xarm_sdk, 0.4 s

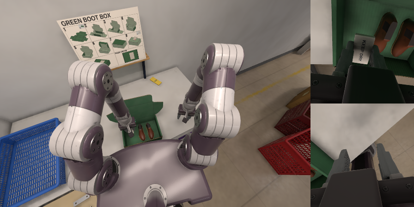R 300 -266 146, 0 0 -100, -35 -94 0, 54. L 296 95 121, -1 0 -100, 8 -100 0, 33. Base. Head -11 57. Camera 10 -15 839, 53 -11 -84, -20 -98 0
right.set_servo_cartesian([299.7, -265.9, 146.0, -179.9, 0.2, -20.3])
right.set_gripper_position(485)
left.set_servo_cartesian([295.8, 94.7, 120.7, 179.8, 0.5, 4.3])
left.set_gripper_position(297)
base.move(0.0, 0.0, 0.0)
head.move(-11.4, 57.2)

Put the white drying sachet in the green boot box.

right.set_servo_cartesian([300.0, -266.0, 145.9, -179.9, 0.1, -20.4])
left.set_servo_cartesian([296.5, 95.0, 100.6, 179.8, 0.5, 4.3])
left.set_gripper_position(211)
